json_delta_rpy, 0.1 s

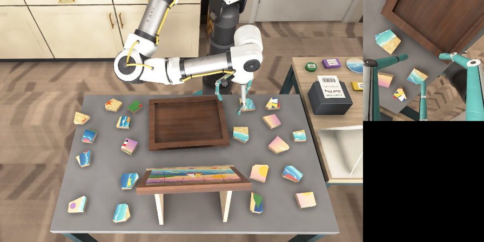R 301 -175 879, -1 0 -100, -93 37 0, 90, tips 0 -51 199, 45 26 199, -46 26 199. Base. Camera 767 -687 1734, -48 29 -83, 53 85 -2

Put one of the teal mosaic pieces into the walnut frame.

{"arm": {"position": {"x": 2.7, "y": 14.1, "z": -2.2}, "rotation": {"roll": 0.1, "pitch": 0.1, "yaw": 2.6}, "grip": 0.47, "thumb": {"thumb_x": 0.0, "thumb_y": 3.7, "thumb_z": 0.0}, "index": {"index_x": -3.3, "index_y": -1.9, "index_z": 0.0}, "middle": {"middle_x": -1.8, "middle_y": 1.1, "middle_z": 0.0}}}
